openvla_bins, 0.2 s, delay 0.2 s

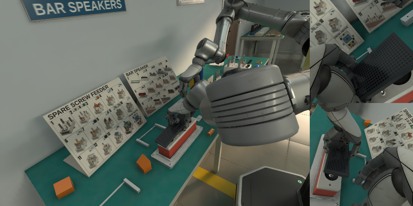R 178 -43 823, 11 87 49, -88 31 -35, 34, tips 14 26 134, 26 75 136, 7 75 135, -11 43 72. L 113 107 753, 9 87 49, 78 24 -57, 39, tips 14 -24 134, 25 -78 135, 6 -81 135, -11 -46 60. Base. Camera 565, -11 -87 -49

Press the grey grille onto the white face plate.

128 128 128 128 128 128 83 128 128 128 128 128 128 128 128 128 128 128 128 128 128 128 128 128 128 45 128 128 128 128 128 128 128 128 128 128 128 128 128 128 128
